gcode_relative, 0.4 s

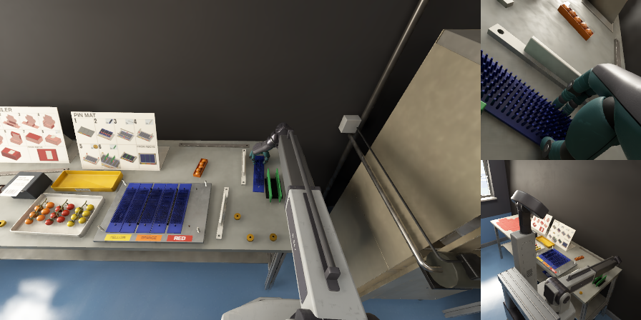R 810 92 22, -1 0 -100, 5 100 0, 38, tips 15 18 122, 23 72 123, 6 72 123, -8 28 66, -17 31 57. Base. Head 1 46. Camera 35 173 832, 70 2 -72, 3 -100 0

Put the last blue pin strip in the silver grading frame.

G91 G1 X14.3 Y-0.2 Z0.6 A0.0 B0.0 C0.0 S23.2
M100 (ring) 0.1 0.9 -1.6
